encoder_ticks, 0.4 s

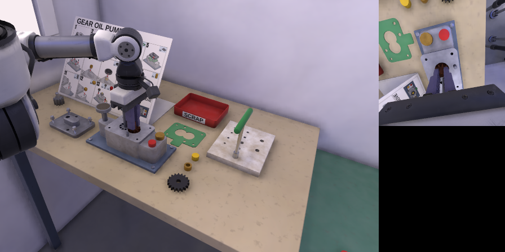R joints -75 85 89 133 93 94 32, 591 54 91, 1 0 -100, -100 -1 -1, 11. Torso joints 661. Base. Camera 124 -336 517, 74 34 -58, 46 -88 7
1193,3017,3061,3557,3107,3113,2417,11,661,0,0,2048

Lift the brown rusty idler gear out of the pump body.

1195,3027,3040,3556,3085,3122,2415,0,661,0,0,2048
